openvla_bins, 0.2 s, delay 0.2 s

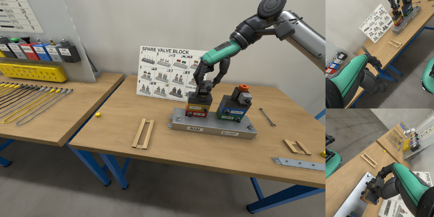R 161 -85 405, 1 75 66, -100 -2 4, 22, tips 14 30 123, 24 66 126, 7 68 124, -10 43 56, -22 42 51. L -350 60 112, -2 77 64, -40 58 -71, 55, tips 15 -12 124, 24 -81 125, 6 -82 126, -9 -40 66, -22 -39 59. Base. Camera 429, 2 -76 -65

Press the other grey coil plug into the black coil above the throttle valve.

127 130 131 125 132 132 18 128 128 128 128 128 128 128 128 128 128 128 128 128 128 128 128 128 128 128 128 128 145 128 128 128 128 128 128 128 128 128 128 128 128 128 128 128 128 128 128
